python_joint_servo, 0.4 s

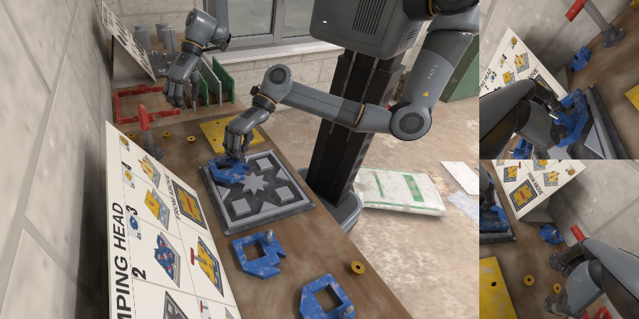R joints 43 88 -69 126 41 -39 58, 532 -252 914, 0 0 -100, 97 26 0, 44, tips 17 17 123, 26 77 124, 6 77 124, -15 77 121. L joints 21 14 -56 100 -21 -81 54, 533 -8 853, 21 19 -96, -97 12 -19, 6, tips 16 -35 122, 25 -66 125, 6 -50 123, -13 -53 121. Torso joints 676. Camera 906 402 1324, -51 -55 -66, -75 66 2
right.servo_j([0.749, 1.541, -1.206, 2.203, 0.712, -0.689, 1.018])
right.gripper.move(0.044)
right.move_thumb(0.017, 0.017, 0.123)
right.move_index(0.026, 0.077, 0.124)
right.move_middle(0.006, 0.077, 0.124)
right.move_ring(-0.015, 0.077, 0.121)
left.servo_j([0.366, 0.245, -0.980, 1.746, -0.364, -1.406, 0.948])
left.gripper.move(0.006)
left.move_thumb(0.016, -0.035, 0.122)
left.move_index(0.025, -0.066, 0.125)
left.move_middle(0.006, -0.050, 0.123)
left.move_ring(-0.013, -0.053, 0.121)
torso.move(0.676)

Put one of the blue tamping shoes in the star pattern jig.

right.servo_j([0.748, 1.542, -1.206, 2.205, 0.710, -0.689, 1.019])
right.move_thumb(0.017, 0.016, 0.124)
right.move_ring(-0.016, 0.077, 0.121)
left.servo_j([0.360, 0.247, -0.998, 1.721, -0.393, -1.390, 0.966])
left.gripper.move(0.000)
left.move_thumb(0.023, -0.057, 0.113)
left.move_index(0.023, -0.042, 0.116)
